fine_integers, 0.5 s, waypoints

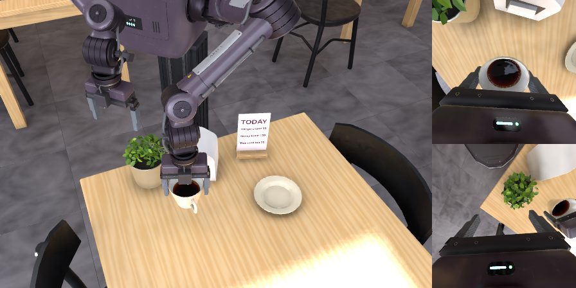R 438 73 242, 0 0 -100, 0 100 0, 110. L 488 290 107, 0 0 -100, -41 91 0, 94. Camera 1095 611 968, -66 -26 -71, -37 93 0
43797,7256,24223,4,-31396,31,11000,48823,29016,10680,-6638,30702,-55,9358

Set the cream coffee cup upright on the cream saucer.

43777,7255,24233,2,-31407,13,11000,39304,46264,10700,-6643,30697,-53,8867
